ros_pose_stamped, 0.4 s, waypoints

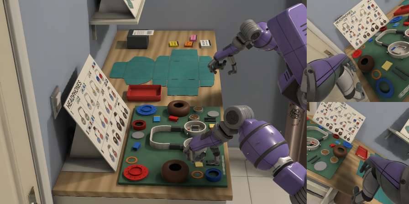R 404 -337 122, 0 4 -100, 100 -8 0, 29, tips 16 17 107, 16 78 107, 6 44 74, -10 40 66. L 499 267 98, 0 0 -100, -99 16 0, 22, tips 16 -21 106, 17 -73 108, 6 -43 74, -10 -40 66. Base. Camera 537 1467 988, 8 -87 -48, -100 -8 -3
right_pose: {position: {x: 0.4041, y: -0.3368, z: 0.1215}, orientation: {x: -0.735, y: -0.678, z: -0.016, w: 0.015}}
right_gripper: {position: 0.0288}
right_thumb: {thumb_x: 0.0159, thumb_y: 0.0168, thumb_z: 0.1067}
right_index: {index_x: 0.0159, index_y: 0.0777, index_z: 0.1074}
right_middle: {middle_x: 0.0062, middle_y: 0.0436, middle_z: 0.0740}
right_ring: {ring_x: -0.0100, ring_y: 0.0401, ring_z: 0.0665}
left_pose: {position: {x: 0.4990, y: 0.2666, z: 0.0978}, orientation: {x: -0.648, y: 0.762, z: 0.000, w: 0.000}}
left_gripper: {position: 0.0219}
left_thumb: {thumb_x: 0.0164, thumb_y: -0.0211, thumb_z: 0.1063}
left_index: {index_x: 0.0168, index_y: -0.0726, index_z: 0.1075}
left_middle: {middle_x: 0.0061, middle_y: -0.0434, middle_z: 0.0738}
left_ring: {ring_x: -0.0099, ring_y: -0.0403, ring_z: 0.0655}
base: {forward: 0.0000, left: 0.0000, turn_left: 0.000}

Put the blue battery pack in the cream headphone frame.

right_pose: {position: {x: 0.4100, y: -0.3302, z: 0.1180}, orientation: {x: -0.732, y: -0.680, z: -0.028, w: 0.028}}
right_gripper: {position: 0.0286}
right_thumb: {thumb_x: 0.0157, thumb_y: 0.0173, thumb_z: 0.1072}
right_index: {index_x: 0.0158, index_y: 0.0777, index_z: 0.1073}
right_middle: {middle_x: 0.0059, middle_y: 0.0439, middle_z: 0.0738}
right_ring: {ring_x: -0.0100, ring_y: 0.0405, ring_z: 0.0661}
left_pose: {position: {x: 0.4992, y: 0.2667, z: 0.0977}, orientation: {x: -0.648, y: 0.762, z: 0.000, w: 0.000}}
left_gripper: {position: 0.0222}
left_thumb: {thumb_x: 0.0170, thumb_y: -0.0209, thumb_z: 0.1063}
left_index: {index_x: 0.0159, index_y: -0.0724, index_z: 0.1075}
left_middle: {middle_x: 0.0061, middle_y: -0.0435, middle_z: 0.0736}
left_ring: {ring_x: -0.0099, ring_y: -0.0403, ring_z: 0.0657}
base: {forward: 0.0000, left: 0.0001, turn_left: 0.000}
